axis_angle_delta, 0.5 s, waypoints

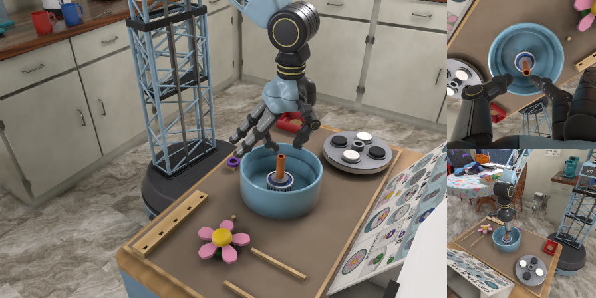R 761 -337 162, 0 0 -100, -59 -81 0, 32, tips 0 -29 176, 30 122 160, 0 26 178, -30 121 160. Camera 1179 -950 666, -59 57 -58, 71 70 -4

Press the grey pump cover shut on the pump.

position: -0.3 -1.3 -0.6; rotation: -0.88 -0.17 -0.45 0.2; gripper: 2.8; thumb: 0.0 0.3 0.0; index: 0.0 0.3 -0.3; middle: 0.0 -0.1 0.0; ring: 0.0 0.4 -0.4
